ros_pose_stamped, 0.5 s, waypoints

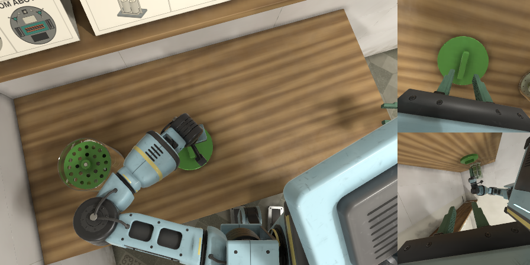R 401 -188 268, 7 99 -14, -100 7 0, 38. L 346 386 105, 0 0 -100, -28 96 0, 42. Base. Camera 184 353 1118, 19 0 -98, 0 -100 0
right_pose: {position: {x: 0.4005, y: -0.1884, z: 0.2685}, orientation: {x: -0.515, y: 0.551, z: 0.447, w: 0.481}}
right_gripper: {position: 0.0376}
left_pose: {position: {x: 0.3463, y: 0.3857, z: 0.1054}, orientation: {x: -0.144, y: 0.990, z: 0.001, w: 0.000}}
left_gripper: {position: 0.0424}
base: {forward: 0.0000, left: 0.0000, turn_left: 0.000}

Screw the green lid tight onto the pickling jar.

right_pose: {position: {x: 0.4004, y: -0.1883, z: 0.2681}, orientation: {x: -0.515, y: 0.551, z: 0.448, w: 0.481}}
left_pose: {position: {x: 0.3474, y: 0.3839, z: 0.0334}, orientation: {x: -0.144, y: 0.990, z: -0.001, w: 0.001}}
base: {forward: -0.0001, left: 0.0000, turn_left: 0.000}
